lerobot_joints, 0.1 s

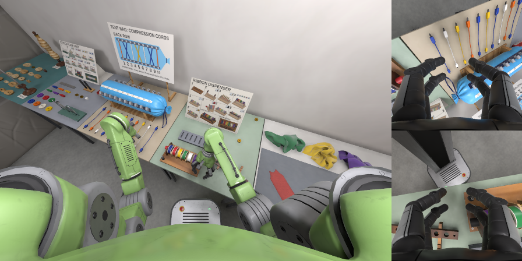R joints -22 -43 82 56 74 -142 23, 294 -31 104, -36 17 -92, 52 86 -4, 37, tips 18 -26 147, 18 26 146, -18 26 147, -18 -26 146. L joints 19 -17 40 102 133 121 -16, 486 367 198, 40 25 -88, 58 67 45, 44, tips 18 30 147, 18 -30 147, -18 -30 147, -18 30 147. Torso joints 810. Base. Head 0 57. Camera 102 1 823, 54 0 -84, 0 -100 0
{"right_j1.pos": -22.1, "right_j2.pos": -43.0, "right_j3.pos": 81.8, "right_j4.pos": 56.1, "right_j5.pos": 73.6, "right_j6.pos": -141.9, "right_j7.pos": 23.0, "right_grip.pos": 29, "right_thumb_x.pos": 18.4, "right_thumb_y.pos": -26.4, "right_thumb_z.pos": 146.6, "right_index_x.pos": 18.4, "right_index_y.pos": 26.3, "right_index_z.pos": 146.5, "right_middle_x.pos": -18.4, "right_middle_y.pos": 26.3, "right_middle_z.pos": 146.5, "right_ring_x.pos": -18.4, "right_ring_y.pos": -26.3, "right_ring_z.pos": 146.4, "left_j1.pos": 19.1, "left_j2.pos": -16.6, "left_j3.pos": 40.0, "left_j4.pos": 101.6, "left_j5.pos": 132.5, "left_j6.pos": 120.7, "left_j7.pos": -15.6, "left_grip.pos": 35, "left_thumb_x.pos": 18.2, "left_thumb_y.pos": 29.9, "left_thumb_z.pos": 146.8, "left_index_x.pos": 18.4, "left_index_y.pos": -30.2, "left_index_z.pos": 146.7, "left_middle_x.pos": -18.4, "left_middle_y.pos": -29.9, "left_middle_z.pos": 146.8, "left_ring_x.pos": -18.4, "left_ring_y.pos": 29.8, "left_ring_z.pos": 147.1, "t1.pos": 810.2, "forward.pos": 0.0, "left.pos": 0.0, "turn_left.pos": 0.0, "pan.pos": 0.1, "tilt.pos": 57.2}

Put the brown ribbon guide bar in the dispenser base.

{"right_j1.pos": -19.6, "right_j2.pos": -49.4, "right_j3.pos": 82.8, "right_j4.pos": 62.6, "right_j5.pos": 69.7, "right_j6.pos": -138.1, "right_j7.pos": 26.5, "right_grip.pos": 30, "right_thumb_x.pos": 18.4, "right_thumb_y.pos": -27.0, "right_thumb_z.pos": 146.6, "right_index_x.pos": 18.4, "right_index_y.pos": 26.6, "right_index_z.pos": 146.4, "right_middle_x.pos": -18.4, "right_middle_y.pos": 26.6, "right_middle_z.pos": 146.5, "right_ring_x.pos": -18.4, "right_ring_y.pos": -26.6, "right_ring_z.pos": 146.4, "left_j1.pos": 19.1, "left_j2.pos": -16.6, "left_j3.pos": 40.0, "left_j4.pos": 101.6, "left_j5.pos": 132.5, "left_j6.pos": 120.7, "left_j7.pos": -15.5, "left_grip.pos": 35, "left_thumb_x.pos": 18.2, "left_thumb_y.pos": 29.1, "left_thumb_z.pos": 146.8, "left_index_x.pos": 18.4, "left_index_y.pos": -30.0, "left_index_z.pos": 146.7, "left_middle_x.pos": -18.4, "left_middle_y.pos": -30.1, "left_middle_z.pos": 146.8, "left_ring_x.pos": -18.4, "left_ring_y.pos": 30.0, "left_ring_z.pos": 147.0, "t1.pos": 810.2, "forward.pos": 0.0, "left.pos": -0.1, "turn_left.pos": 0.0, "pan.pos": -0.1, "tilt.pos": 57.2}
